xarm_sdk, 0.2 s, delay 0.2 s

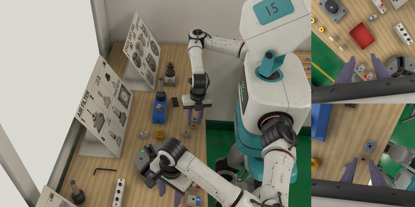R 315 -69 44, 0 0 -100, -97 -24 0, 37. L 390 412 188, 0 0 -100, 86 -52 0, 50. Base. Camera 365 897 1105, 10 -71 -70, -99 -13 -1
right.set_servo_cartesian([315.3, -68.9, 43.6, 179.9, -0.1, -76.0])
right.set_gripper_position(249)
left.set_servo_cartesian([390.0, 412.5, 187.7, 179.9, 0.1, 58.9])
left.set_gripper_position(334)
base.move(0.0, 0.0, 0.0)

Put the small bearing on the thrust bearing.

right.set_servo_cartesian([315.5, -69.1, 39.4, 180.0, -0.1, -76.0])
left.set_servo_cartesian([389.9, 412.4, 187.9, 179.9, 0.1, 58.9])
